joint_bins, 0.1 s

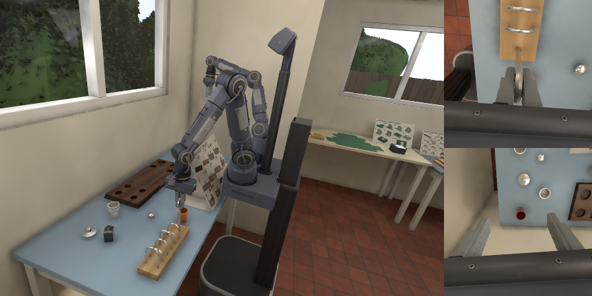R joints 11 24 22 55 -30 104 -8, 500 -319 462, 0 0 -100, -18 98 0, 77. L joints 26 10 -36 120 -8 35 -140, 214 486 152, 0 0 -100, 100 8 0, 9. Torso joints 595. Base. Camera -175 1153 721, 31 -87 -37, -92 -38 11

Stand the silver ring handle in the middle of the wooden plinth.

128 128 128 128 128 128 128 179 126 121 128 126 124 135 132 0 128 128 128 128
